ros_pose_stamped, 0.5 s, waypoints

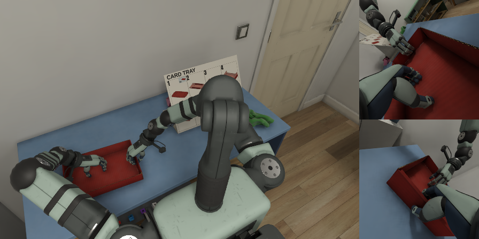R 482 60 22, 1 6 -100, 10 99 6, 5, tips 13 34 101, 18 51 103, 4 52 103, -10 52 102. L 520 233 14, 1 -1 -100, -4 100 -2, 49, tips 13 -8 105, 17 -70 105, 3 -70 105, -11 -70 102. Base. Camera -152 192 911, 62 -34 -71, -48 -88 0
right_pose: {position: {x: 0.4824, y: 0.0596, z: 0.0215}, orientation: {x: 0.052, y: 0.998, z: 0.028, w: 0.003}}
right_gripper: {position: 0.0045}
right_thumb: {thumb_x: 0.0134, thumb_y: 0.0340, thumb_z: 0.1012}
right_index: {index_x: 0.0183, index_y: 0.0506, index_z: 0.1034}
right_middle: {middle_x: 0.0036, middle_y: 0.0517, middle_z: 0.1030}
right_ring: {ring_x: -0.0101, ring_y: 0.0520, ring_z: 0.1015}
left_pose: {position: {x: 0.5201, y: 0.2328, z: 0.0144}, orientation: {x: -0.019, y: 1.000, z: -0.007, w: 0.007}}
left_gripper: {position: 0.0487}
left_thumb: {thumb_x: 0.0129, thumb_y: -0.0084, thumb_z: 0.1050}
left_index: {index_x: 0.0175, index_y: -0.0695, index_z: 0.1052}
left_middle: {middle_x: 0.0034, middle_y: -0.0697, middle_z: 0.1049}
left_ring: {ring_x: -0.0107, ring_y: -0.0697, ring_z: 0.1025}
base: {forward: 0.0000, left: 0.0000, turn_left: 0.000}

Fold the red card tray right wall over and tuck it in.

right_pose: {position: {x: 0.4824, y: 0.0609, z: 0.0213}, orientation: {x: 0.052, y: 0.999, z: 0.006, w: 0.001}}
right_gripper: {position: 0.0000}
right_thumb: {thumb_x: 0.0174, thumb_y: 0.0614, thumb_z: 0.0868}
right_index: {index_x: 0.0169, index_y: 0.0317, index_z: 0.0957}
right_middle: {middle_x: 0.0035, middle_y: 0.0427, middle_z: 0.1004}
right_ring: {ring_x: -0.0102, ring_y: 0.0472, ring_z: 0.1001}
left_pose: {position: {x: 0.5176, y: 0.2334, z: 0.0052}, orientation: {x: -0.020, y: 1.000, z: -0.017, w: 0.002}}
left_gripper: {position: 0.0339}
left_thumb: {thumb_x: 0.0146, thumb_y: -0.0140, thumb_z: 0.1053}
left_index: {index_x: 0.0174, index_y: -0.0690, index_z: 0.1054}
left_middle: {middle_x: 0.0035, middle_y: -0.0699, middle_z: 0.1049}
left_ring: {ring_x: -0.0106, ring_y: -0.0696, ring_z: 0.1025}
